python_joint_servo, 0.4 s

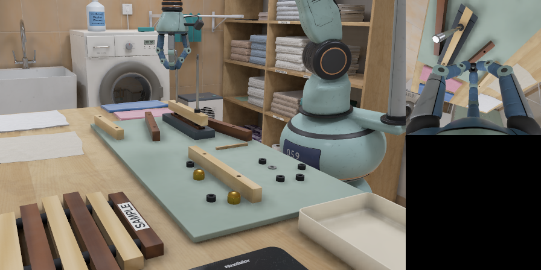R joints 32 10 99 5 64 -26, 386 -230 228, 1 0 -100, 99 -13 1, 14, tips 0 -15 146, 13 8 146, -13 8 146. Torso joints 280. Base. Camera 1039 795 363, -58 -77 -28, -80 60 1
arm.servo_j([0.553, 0.169, 1.735, 0.086, 1.122, -0.458])
arm.gripper.move(0.014)
arm.move_thumb(0.000, -0.015, 0.146)
arm.move_index(0.013, 0.008, 0.146)
arm.move_middle(-0.013, 0.008, 0.146)
torso.move(0.280)
base.move(0.000, 0.000, 0.000)

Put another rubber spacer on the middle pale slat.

arm.servo_j([0.800, 0.140, 1.648, 0.098, 1.264, -0.696])
arm.gripper.move(0.000)
arm.move_thumb(0.000, -0.009, 0.143)
arm.move_index(0.006, 0.003, 0.143)
arm.move_middle(-0.005, 0.003, 0.142)
